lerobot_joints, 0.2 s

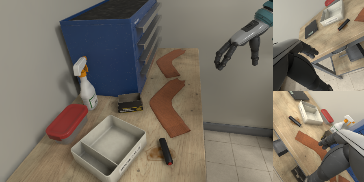R joints 19 17 -8 134 14 -110 19, 413 -229 215, 0 0 -100, 100 0 0, 96, tips 15 -12 123, 21 106 124, 4 106 125. L joints 15 -5 -22 134 -14 -112 13, 391 122 208, 0 0 -100, -100 0 0, 96, tips 15 12 123, 21 -106 124, 4 -106 125. Torso joints 467. Base. Camera 751 289 512, 1 -82 -57, -99 6 -9
{"right_j1.pos": 18.9, "right_j2.pos": 16.9, "right_j3.pos": -8.3, "right_j4.pos": 133.5, "right_j5.pos": 13.6, "right_j6.pos": -110.2, "right_j7.pos": 18.6, "right_grip.pos": 100, "right_thumb_x.pos": 15.0, "right_thumb_y.pos": -11.9, "right_thumb_z.pos": 123.1, "right_index_x.pos": 21.2, "right_index_y.pos": 105.6, "right_index_z.pos": 124.3, "right_middle_x.pos": 4.0, "right_middle_y.pos": 106.2, "right_middle_z.pos": 125.3, "left_j1.pos": 15.4, "left_j2.pos": -4.9, "left_j3.pos": -21.8, "left_j4.pos": 133.7, "left_j5.pos": -13.9, "left_j6.pos": -112.5, "left_j7.pos": 13.0, "left_grip.pos": 100, "left_thumb_x.pos": 15.2, "left_thumb_y.pos": 12.0, "left_thumb_z.pos": 123.1, "left_index_x.pos": 21.2, "left_index_y.pos": -105.7, "left_index_z.pos": 124.2, "left_middle_x.pos": 4.1, "left_middle_y.pos": -106.2, "left_middle_z.pos": 125.3, "t1.pos": 467.0, "forward.pos": 0.0, "left.pos": 0.0, "turn_left.pos": 0.0}

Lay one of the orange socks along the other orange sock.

{"right_j1.pos": 18.7, "right_j2.pos": 17.1, "right_j3.pos": -7.6, "right_j4.pos": 133.2, "right_j5.pos": 14.2, "right_j6.pos": -109.7, "right_j7.pos": 18.3, "right_grip.pos": 100, "right_thumb_x.pos": 15.0, "right_thumb_y.pos": -11.9, "right_thumb_z.pos": 123.1, "right_index_x.pos": 21.2, "right_index_y.pos": 105.6, "right_index_z.pos": 124.3, "right_middle_x.pos": 4.0, "right_middle_y.pos": 106.1, "right_middle_z.pos": 125.3, "left_j1.pos": 15.7, "left_j2.pos": -5.2, "left_j3.pos": -22.3, "left_j4.pos": 133.2, "left_j5.pos": -14.4, "left_j6.pos": -112.5, "left_j7.pos": 13.2, "left_grip.pos": 100, "left_thumb_x.pos": 15.2, "left_thumb_y.pos": 12.0, "left_thumb_z.pos": 123.1, "left_index_x.pos": 21.2, "left_index_y.pos": -105.7, "left_index_z.pos": 124.2, "left_middle_x.pos": 4.1, "left_middle_y.pos": -106.2, "left_middle_z.pos": 125.3, "t1.pos": 467.1, "forward.pos": 3.7, "left.pos": -8.5, "turn_left.pos": -0.4}
